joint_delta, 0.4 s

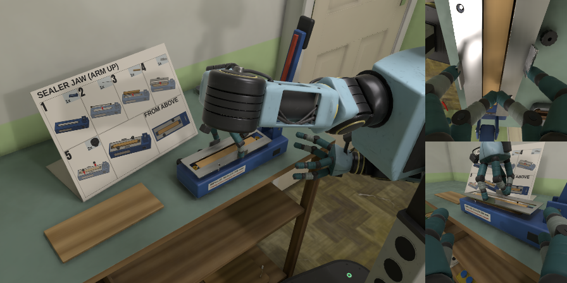R joints -28 11 -66 118 -67 -9 135, 206 196 92, 56 83 -2, 83 -56 1, 112, tips 19 -66 131, 19 66 131, -19 66 131, -19 -66 131. L joints 31 113 -47 134 -72 57 42, 322 341 97, 8 -24 -97, 94 34 -1, 79, tips 19 44 131, 19 -52 132, -19 -4 131, -19 6 131. Torso joints 652. Base. Camera -430 750 757, 71 -33 -62, -39 -92 4

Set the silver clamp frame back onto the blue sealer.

R499500500500499501500500t500500500i500500500m500500500r500500500 L494495497499490495504485t500471495i500546493m500537471r500464473 B500500500
